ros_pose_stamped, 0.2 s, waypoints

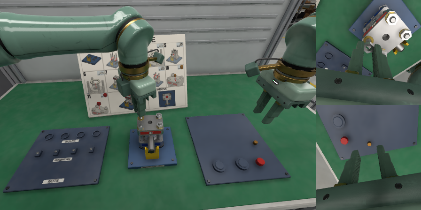R 469 -295 142, 0 0 -100, 100 8 0, 30. L 493 53 136, 0 0 -100, -82 -57 0, 16. Base. Camera 185 0 431, 75 0 -67, 0 -100 0
right_pose: {position: {x: 0.4688, y: -0.2951, z: 0.1416}, orientation: {x: -0.678, y: -0.735, z: 0.000, w: 0.001}}
right_gripper: {position: 0.0298}
left_pose: {position: {x: 0.4930, y: 0.0528, z: 0.1357}, orientation: {x: 0.887, y: -0.462, z: 0.000, w: 0.001}}
left_gripper: {position: 0.0163}
base: {forward: 0.0000, left: 0.0000, turn_left: 0.000}

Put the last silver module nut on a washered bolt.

right_pose: {position: {x: 0.4687, y: -0.2950, z: 0.1417}, orientation: {x: -0.677, y: -0.736, z: 0.000, w: 0.001}}
left_pose: {position: {x: 0.4937, y: 0.0528, z: 0.1343}, orientation: {x: 0.887, y: -0.462, z: 0.000, w: 0.000}}
left_gripper: {position: 0.0003}
base: {forward: -0.0001, left: 0.0000, turn_left: 0.000}
